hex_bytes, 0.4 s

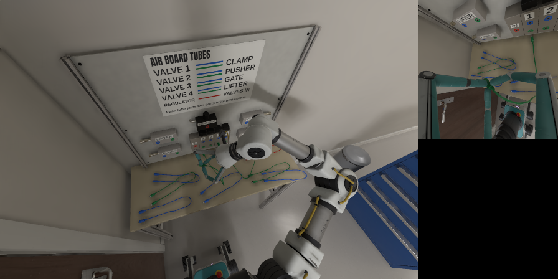R -44 584 290, -62 77 13, 76 63 -16, 10, tips 0 -9 166, 11 5 167, -11 5 166. Base. Head -16 53. Camera 862, 0 80 59, 100 0 0

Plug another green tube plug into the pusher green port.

7A76E16D182E8E58F9FFF8008008007F780D800800800800800800800800800
